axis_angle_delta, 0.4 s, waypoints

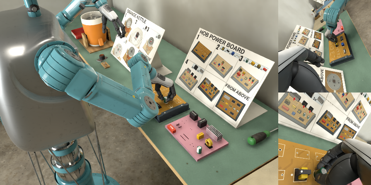R 482 -77 55, 1 -3 -100, 81 -59 2, 8, tips 15 34 124, 23 56 125, 6 58 125. L 412 285 263, 1 0 -100, -42 91 0, 96, tips 15 12 123, 21 -106 124, 4 -106 125. Base. Camera -37 -891 808, 35 73 -60, 87 -48 -8

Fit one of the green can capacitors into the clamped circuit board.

right position: 0.0 -0.1 -0.2; rotation: -0.02 0.98 0.22 0.3; gripper: 0.0; thumb: 0.2 1.7 -0.6; index: -0.1 -0.8 -0.3; middle: 0.0 -0.8 -0.4
left position: 0.1 0.0 0.0; rotation: -0.03 1.00 0.02 0.1
base: 0.0 0.0 0.0
